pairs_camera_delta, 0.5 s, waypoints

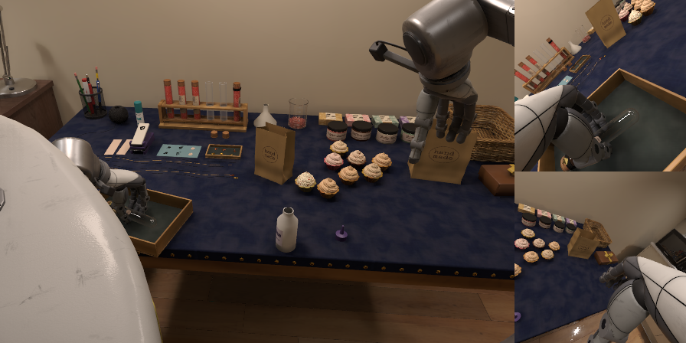R 299 -49 673, -2 84 54, 75 -35 56, 104, tips 9 -10 133, 25 112 135, 7 113 135, -11 113 131. L -301 103 943, -2 84 55, -51 47 -73, 19, tips 15 -30 134, 25 -65 136, 6 -65 136, -11 -65 131. Camera 631, 2 -84 -55

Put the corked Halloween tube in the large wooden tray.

R: position x=+0 y=+0 z=+0 rotation rx=+0.1 ry=+0.0 rz=+0.0 | L: position x=+0 y=+0 z=+0 grip=+4 thumb thumb_x=+0 thumb_y=+3 thumb_z=+0 index index_x=+0 index_y=-2 index_z=+0 middle middle_x=+0 middle_y=-2 middle_z=+0 ring ring_x=+0 ring_y=-2 ring_z=+0
